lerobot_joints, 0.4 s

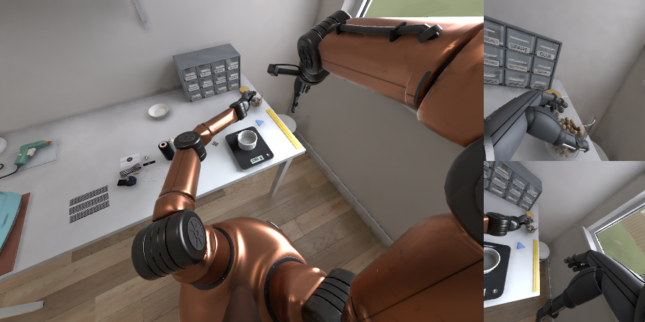R joints -53 25 -25 94 -35 44 47, 500 11 330, 0 0 -100, 100 0 0, 81, tips 13 -10 103, 18 89 104, 3 90 105, -11 90 102. L joints 36 94 76 53 16 -25 -41, 803 216 72, 72 -56 -41, -61 -79 0, 61, tips 13 1 106, 17 -72 106, 3 -72 106, -11 -72 102. Torso joints 17. Camera 46 24 652, 50 18 -85, 34 -94 0
{"right_j1.pos": -52.9, "right_j2.pos": 24.7, "right_j3.pos": -24.7, "right_j4.pos": 94.1, "right_j5.pos": -35.0, "right_j6.pos": 44.2, "right_j7.pos": 46.9, "right_grip.pos": 100, "right_thumb_x.pos": 12.5, "right_thumb_y.pos": -10.3, "right_thumb_z.pos": 103.3, "right_index_x.pos": 17.8, "right_index_y.pos": 89.0, "right_index_z.pos": 104.3, "right_middle_x.pos": 3.3, "right_middle_y.pos": 89.6, "right_middle_z.pos": 105.3, "right_ring_x.pos": -10.6, "right_ring_y.pos": 89.9, "right_ring_z.pos": 102.2, "left_j1.pos": 35.8, "left_j2.pos": 94.2, "left_j3.pos": 76.4, "left_j4.pos": 53.2, "left_j5.pos": 16.3, "left_j6.pos": -25.0, "left_j7.pos": -40.9, "left_grip.pos": 75, "left_thumb_x.pos": 12.6, "left_thumb_y.pos": 0.8, "left_thumb_z.pos": 105.6, "left_index_x.pos": 17.2, "left_index_y.pos": -72.4, "left_index_z.pos": 105.8, "left_middle_x.pos": 3.2, "left_middle_y.pos": -72.4, "left_middle_z.pos": 105.8, "left_ring_x.pos": -10.6, "left_ring_y.pos": -71.8, "left_ring_z.pos": 102.2, "t1.pos": 17.1}

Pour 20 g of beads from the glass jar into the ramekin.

{"right_j1.pos": -52.9, "right_j2.pos": 24.6, "right_j3.pos": -24.7, "right_j4.pos": 94.2, "right_j5.pos": -35.0, "right_j6.pos": 44.2, "right_j7.pos": 47.0, "right_grip.pos": 100, "right_thumb_x.pos": 12.5, "right_thumb_y.pos": -10.3, "right_thumb_z.pos": 103.3, "right_index_x.pos": 17.8, "right_index_y.pos": 89.0, "right_index_z.pos": 104.3, "right_middle_x.pos": 3.3, "right_middle_y.pos": 89.6, "right_middle_z.pos": 105.3, "right_ring_x.pos": -10.6, "right_ring_y.pos": 89.9, "right_ring_z.pos": 102.2, "left_j1.pos": 36.7, "left_j2.pos": 92.0, "left_j3.pos": 76.5, "left_j4.pos": 56.4, "left_j5.pos": 19.0, "left_j6.pos": -27.0, "left_j7.pos": -42.1, "left_grip.pos": 57, "left_thumb_x.pos": 12.3, "left_thumb_y.pos": -15.4, "left_thumb_z.pos": 106.7, "left_index_x.pos": 17.2, "left_index_y.pos": -67.2, "left_index_z.pos": 105.6, "left_middle_x.pos": 3.7, "left_middle_y.pos": -60.2, "left_middle_z.pos": 103.9, "left_ring_x.pos": -10.3, "left_ring_y.pos": -69.6, "left_ring_z.pos": 102.1, "t1.pos": 17.3}
